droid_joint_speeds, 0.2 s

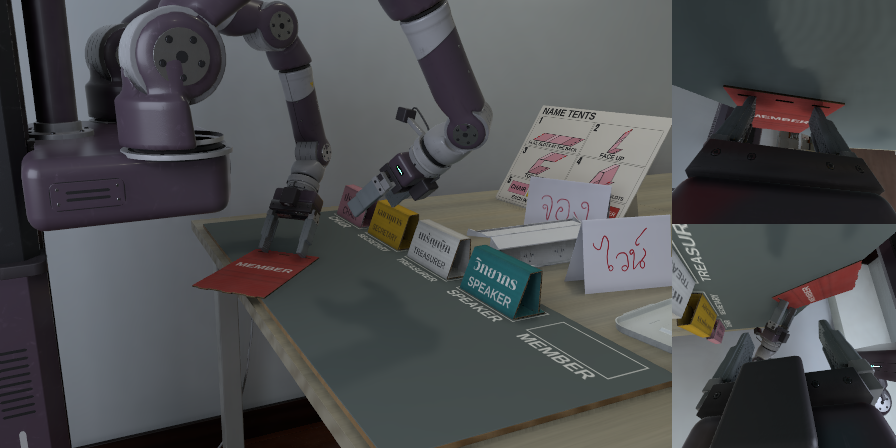R joints 0 41 37 73 -130 -65 -148, 426 -37 158, -30 69 -66, -93 -37 3, 94. L joints 10 54 37 75 -157 -52 8, 333 166 30, -49 -41 -77, 63 -78 1, 75. Torso joints 727. Base. Camera -90 -911 400, 43 86 -27, 89 -45 0

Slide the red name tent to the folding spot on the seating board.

[0.00, 0.00, 0.00, 0.00, 0.00, 0.00, 0.00, 0.00, -0.02, -0.01, 0.01, 0.01, 0.02, -0.02, -0.05, 0.19, 0.000, 0.000, 0.000, 0.00]
